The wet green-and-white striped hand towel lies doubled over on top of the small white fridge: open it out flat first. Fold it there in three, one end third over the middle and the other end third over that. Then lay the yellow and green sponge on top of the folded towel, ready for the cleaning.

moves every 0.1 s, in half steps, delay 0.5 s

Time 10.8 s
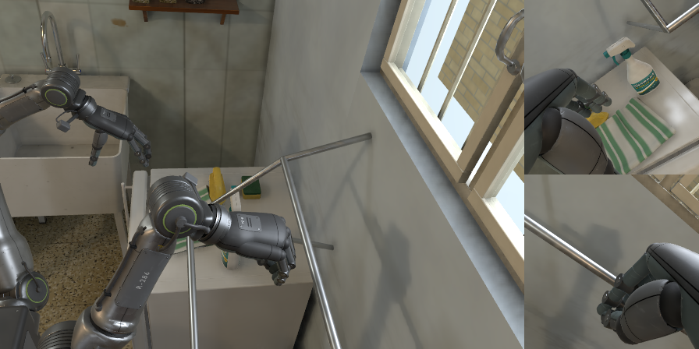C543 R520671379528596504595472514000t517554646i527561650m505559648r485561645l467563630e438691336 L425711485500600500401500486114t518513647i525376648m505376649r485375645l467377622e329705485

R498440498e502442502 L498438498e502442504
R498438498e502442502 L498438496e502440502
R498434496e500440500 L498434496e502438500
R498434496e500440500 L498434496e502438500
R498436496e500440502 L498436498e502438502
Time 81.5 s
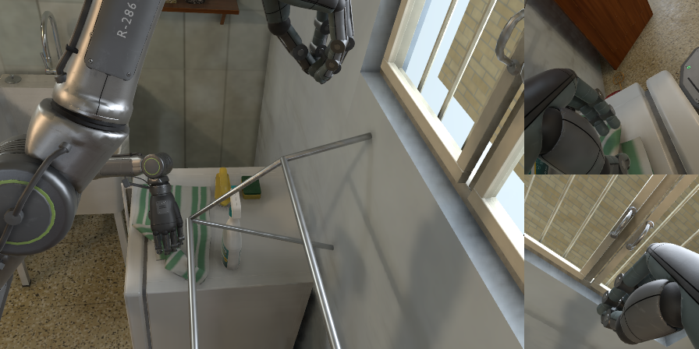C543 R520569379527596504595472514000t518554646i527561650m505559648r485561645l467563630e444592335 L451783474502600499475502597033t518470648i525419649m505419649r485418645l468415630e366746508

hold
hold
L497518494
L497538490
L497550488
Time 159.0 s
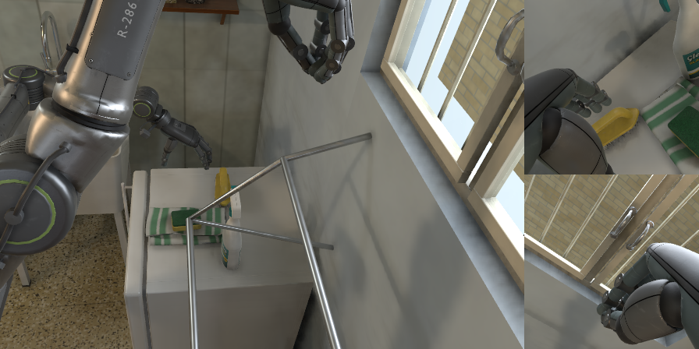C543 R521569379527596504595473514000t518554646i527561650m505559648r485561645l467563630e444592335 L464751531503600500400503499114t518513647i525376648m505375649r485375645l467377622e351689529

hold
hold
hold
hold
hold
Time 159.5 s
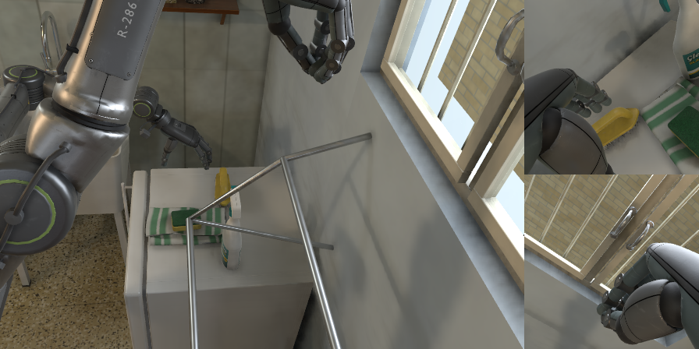C543 R521569379527596504595473514000t518554646i527561650m505559648r485561645l467563630e444592335 L464751531503600500400503499114t518513647i525376648m505375649r485375645l467377622e351689529

done
